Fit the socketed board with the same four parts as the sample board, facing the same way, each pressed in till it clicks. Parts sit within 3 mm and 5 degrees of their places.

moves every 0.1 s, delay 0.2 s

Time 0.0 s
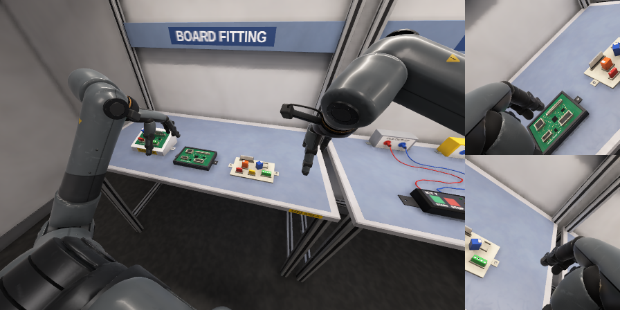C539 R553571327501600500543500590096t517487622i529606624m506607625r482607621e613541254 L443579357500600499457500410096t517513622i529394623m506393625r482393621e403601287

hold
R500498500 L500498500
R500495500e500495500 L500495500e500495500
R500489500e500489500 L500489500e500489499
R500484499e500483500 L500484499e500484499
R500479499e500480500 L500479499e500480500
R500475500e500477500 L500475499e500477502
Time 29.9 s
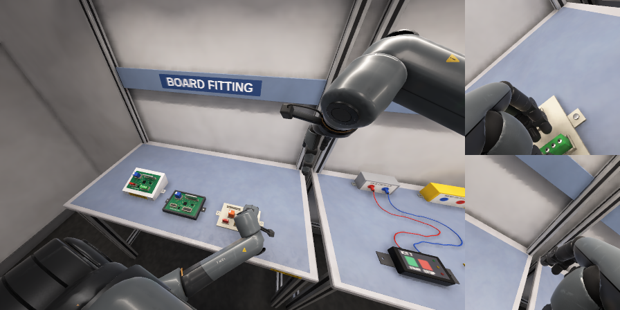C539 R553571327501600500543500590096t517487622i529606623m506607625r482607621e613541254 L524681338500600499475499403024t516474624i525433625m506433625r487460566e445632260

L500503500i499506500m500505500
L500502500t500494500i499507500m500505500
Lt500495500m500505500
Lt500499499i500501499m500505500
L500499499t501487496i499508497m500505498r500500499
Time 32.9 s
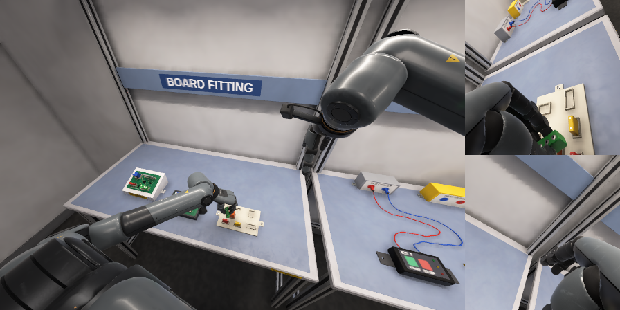C539 R553571327501600500543500590096t517487622i529606623m506607625r482607621e614541254 L494665345497600500400497491009t517466624i525441625m506440624r486457556e404602286

L470499508498537500500e507491520
L471499508498537500500
L470500509498536501500
L469500508499536501500
L470500508499536501500
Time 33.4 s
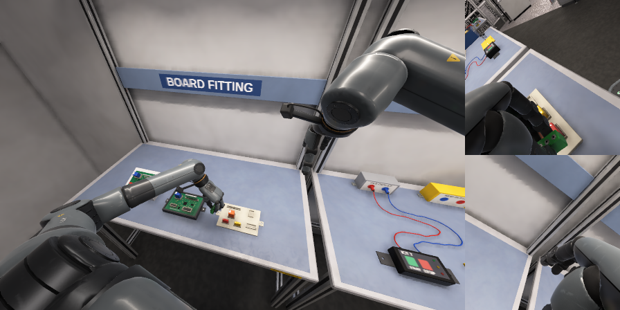C539 R553570327501600500543500590096t517487622i529606623m506607625r482607621e613541254 L478665348498600500416498555009t517466624i525441625m506440624r486457556e407596297

L471500507498537501500
L471500507498537502500
L470500507499537502500
L470501507499536501500
L470501508499536501500e506483515
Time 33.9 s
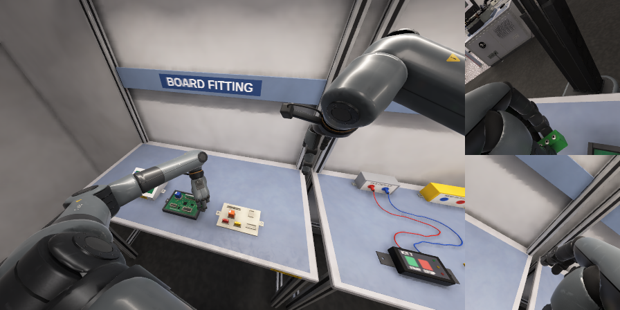C539 R553571327501600500543500590096t517487622i529606623m506607625r482607621e613541254 L462664351497600501469499595009t517466624i525441625m506440624r486457556e413593305

L467504508499533502500e502476515
L466509508499528502500e501484510
L475517505499518501500
L487521503500508501500
L495520501
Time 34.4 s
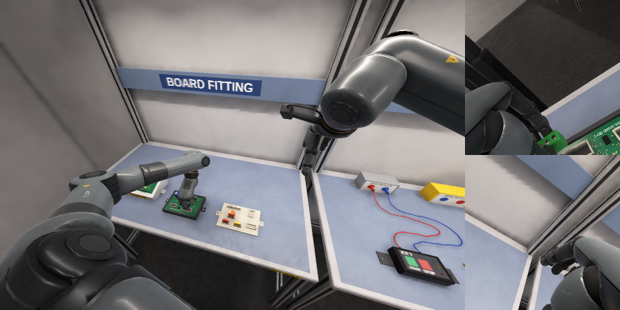C539 R553571327501600500543500590096t517487622i529606623m506607625r482607621e613541254 L445669354497600500522501597009t517466624i525441625m506440624r486457556e414586311

L499515500
L500508500
hold
hold
hold
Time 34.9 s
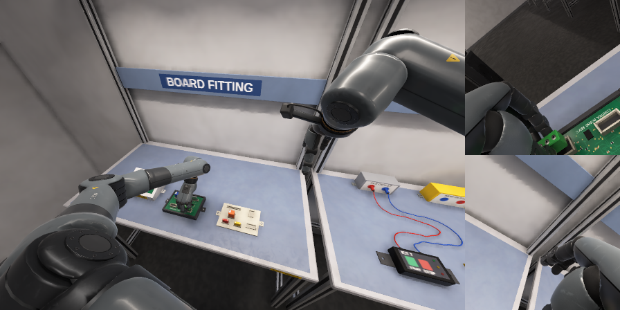C539 R553571327501600500543500590096t517487622i529606623m506607625r482607621e613541254 L444675355496600500524501597009t517466624i525441625m506440624r486457556e417590311

L500502500499501500500
L500505501499502499500
L500507501
L500506500500501500500
L500504499
hold
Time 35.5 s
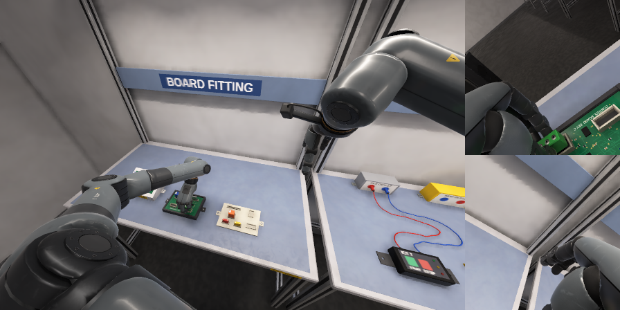C539 R553571327501600500543500590096t517487622i529606623m506607625r482607621e613541254 L444677355497600500526501597009t517466624i525441625m506440624r486457556e418591311

hold
hold
L500502500499500500500
L500504500
L500504500499500500500
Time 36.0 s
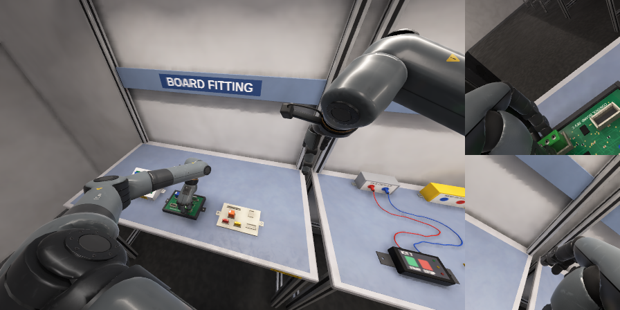C539 R553571327501600500543500590096t517487622i529606623m506607625r482607621e613541254 L444678355496600499526502597009t517466624i525441625m506440624r486457556e419591311

L500504500
hold
L500502500
L500499500i499512495
L500496500t503481493
hold
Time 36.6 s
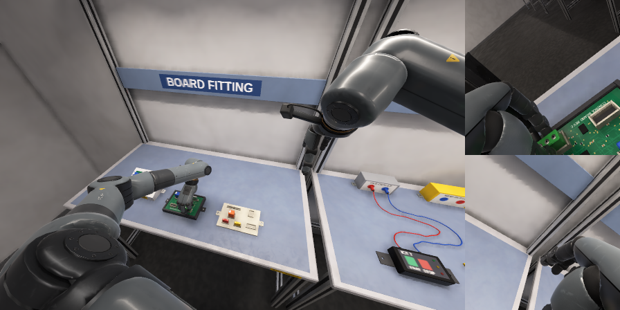C539 R553571327501600500543500590096t517487622i529606623m506607625r482607621e613541254 L444679355496600498526503596009t517466624i525441625m506440624r486457556e420592312

Lt503480493i499513496
Lt503479492m500509496
L500499499t503478492
Lt503480493m500508496
L500500500t501490497i500506498m500504498
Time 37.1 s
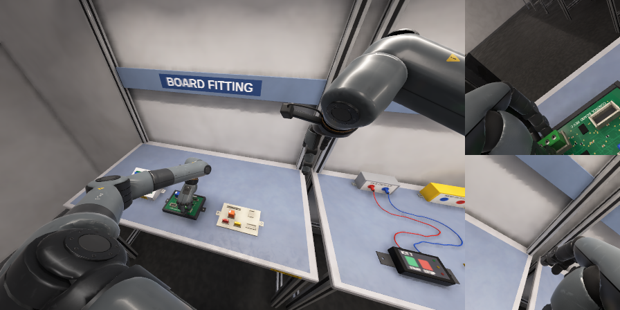C539 R553571327501600500543500590096t517487622i529606623m506607625r482607621e613541254 L444678355496600498526503596009t517466624i525441625m506441624r486457556e420591311

L500502499t500500499i500499500m500499500
L500503499t500501500
L500502500t500501500i500498500m500498500
Lt500501500i500498500m500498500
Lt500503500i500497500m500496500
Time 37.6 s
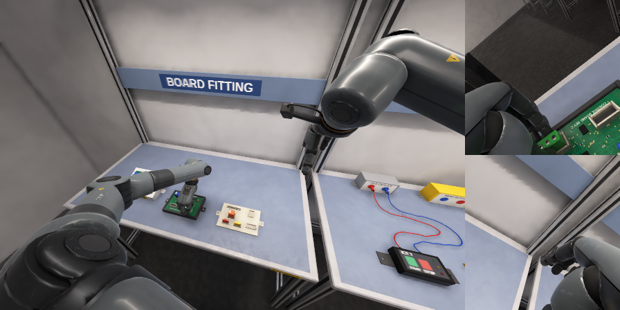C539 R553571327501600500543500590096t517487622i529606623m506607625r482607621e613541254 L444679355496600498526503597013t517468624i525439625m506439624r486457556e420592311

L500499500t500507500i501493499m500494500r500502504
L501498500t500505500i501495499m500496500r500503506
L500491500r500502508
L500481499t500498500i500501500r500501507
L507474497t500496499i500501500m500501500
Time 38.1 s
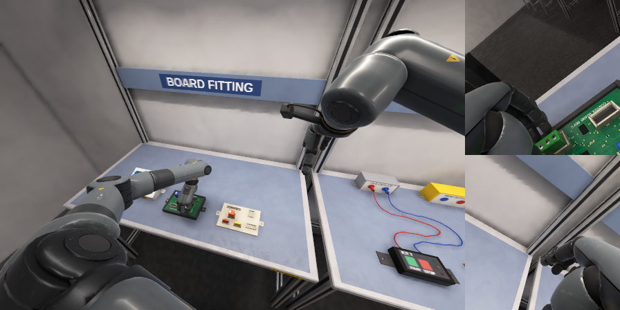C539 R553571327501600500543500590096t517487622i529606623m506607625r482607621e613541254 L444677355497600498526503596024t517474624i525433624m506433624r487460562e419591311

L519470494t501491498i500503499m500503499r500500501e493482504
L533476491t500498500i500501500m500501500r500500501e500484507
L545488487500499499500t500494499i500503499m500503499r500499499e508496507
L553497484t501490497i500505499m500504498r500500497
L554499484501500499500t500501500i500499500m500500501r500500501
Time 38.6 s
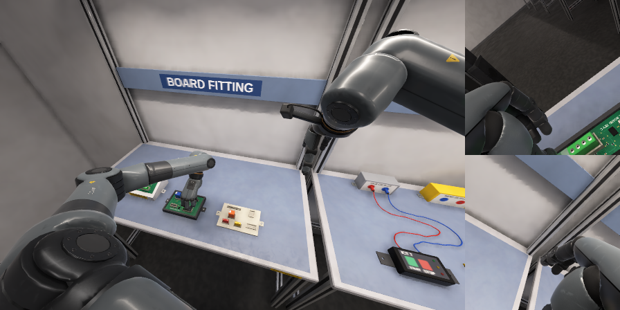C539 R553571327501600500543500590096t517487622i529606623m506607625r482607621e614541254 L457666351497600499526502597016t517468623i525435624m506435624r487460566e418585314

L553500484t500507501i500498501
L553500485501500498500t499509502r500500502
L548502486
L541506488
L528512492
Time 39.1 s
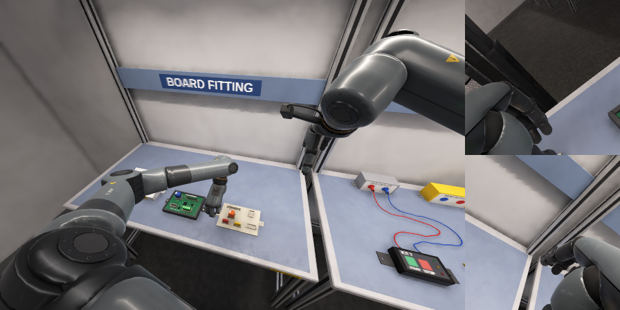C539 R553571327501600500543500590096t517487622i529606623m506607625r482607621e613541254 L485666343499600501526500597019t517470623i525435624m506436625r487460567e430592317

L514517496
L503515499
hold
L500501500
hold
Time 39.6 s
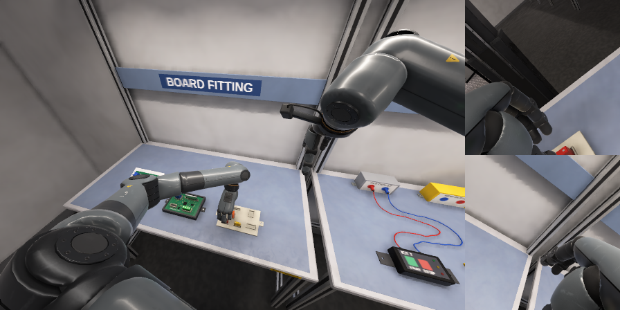C539 R553571327501600500543500590096t517487622i529606623m506607625r482607621e613541254 L493672341499600500526500597019t517471623i525435625m506435625r487460567e436596317

hold
L500504500
L499510500500499499500
L498515499
L499518499501499499500
